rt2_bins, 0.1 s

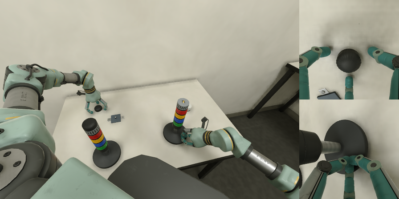R 477 38 775, 19 62 -76, -23 -73 -65, 0, tips 0 -5 146, 6 3 146, -4 3 146. L 425 606 755, 0 0 -100, 67 74 0, 81, tips 0 49 146, 42 -24 146, -42 -24 146. Base. Head 28 45. Camera 94 40 1394, 62 33 -71, 47 -88 0

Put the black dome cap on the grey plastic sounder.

0 128 128 128 128 128 128 165 128 128 128 128 128 128 128 128 128 128 127 128 128 128 128 109 128 128 128 128 128 128 128 128 128 128 128 128 128 128
